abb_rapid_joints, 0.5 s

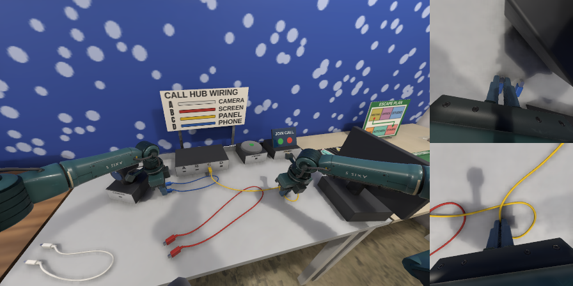R joints 78 74 -96 106 -105 64 34, 445 -378 16, 20 1 -98, 3 -100 0, 3. L joints 82 22 -98 68 -89 73 -37, 557 107 16, 1 -9 -100, 99 11 0, 11. Torso joints 356. Base. Camera 117 -18 506, 83 -17 -53, -20 -98 0
T_ROB_R: MoveAbsJ [77.7,73.9,-96.2,106.1,-105.4,63.8,34.5], vmax, fine, tool0;
T_ROB_R: g_MoveTo 3.4;
T_ROB_L: MoveAbsJ [82.5,22.0,-98.1,68.4,-89.4,73.4,-37.4], vmax, fine, tool0;
T_ROB_L: g_MoveTo 10.7;
Set_torso [356.1];
Set_base [0.0,0.0,0.0];

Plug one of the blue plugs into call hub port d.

T_ROB_R: MoveAbsJ [80.3,67.4,-93.2,101.9,-105.2,70.7,48.5], vmax, fine, tool0;
T_ROB_R: g_MoveTo 0.0;
T_ROB_L: g_MoveTo 0.0;
